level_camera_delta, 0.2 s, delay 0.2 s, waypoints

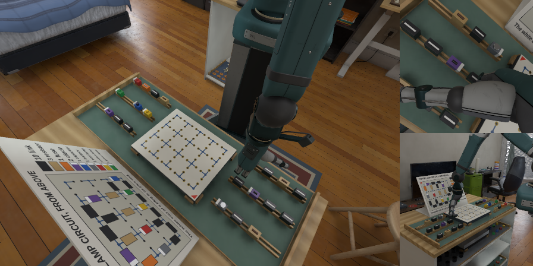R 195 505 261, 42 80 43, -56 60 -57, 44, tips 92 12 100, 23 69 100, 5 73 105. Base. Camera 599, 4 83 56, 100 -5 0

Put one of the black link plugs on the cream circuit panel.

R500501500500501500522t485477507i500500500m500500500 B500500500
